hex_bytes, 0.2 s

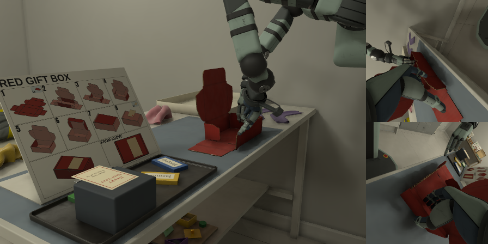R 260 290 1290, 8 98 17, -44 18 -88, 39, tips 12 14 104, 17 65 105, 3 65 105, -11 66 102. L 195 263 1008, -40 90 17, -46 -4 -89, 50, tips 13 5 104, 13 -81 105, 5 -36 62, -8 -34 55. Base. Camera 1123, 0 23 97, 100 -1 0

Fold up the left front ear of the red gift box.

81893667A69D82994575480080080080080080080080080080080080086C7E98938008008008558007E87FE80185C7FE800800800800800800800800800
